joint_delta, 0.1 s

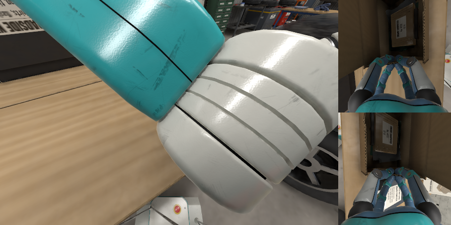R joints 40 68 -60 95 113 -38 12, 478 -274 943, 26 65 -71, 96 -12 23, 6, tips 0 -11 124, 10 0 125, 0 8 123, -8 0 123. L joints 81 3 -102 107 -150 93 17, 345 -56 941, 69 -9 -72, -33 -92 -21, 7, tips 0 12 125, 10 0 125, 0 -9 122, -9 0 124. Torso joints 557. Base. Head 0 48. Camera 154 0 1149, 67 0 -74, 0 -100 0

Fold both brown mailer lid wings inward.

R502495502490509488493494i500500500 L497511495508488483503493t501479487i475502484m503510495r520502487 B500500500
